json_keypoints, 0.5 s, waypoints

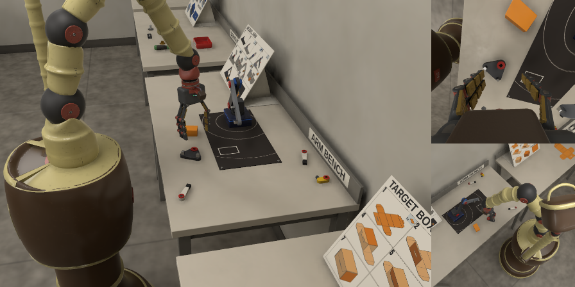R 457 158 97, 5 -11 -99, 93 37 1, 92. Base. Camera 249 -1201 901, 17 83 -53, 98 -21 0
{"arm": {"points": [450.5, 171.4, 215.7, 404.7, 137.4, 96.2, 508.9, 178.5, 97.1]}, "base": [0.0, 0.0, 0.000]}

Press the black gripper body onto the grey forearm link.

{"arm": {"points": [439.0, 143.6, 186.7, 409.4, 95.6, 67.2, 469.0, 189.2, 66.3]}, "base": [0.1, -0.1, 0.000]}
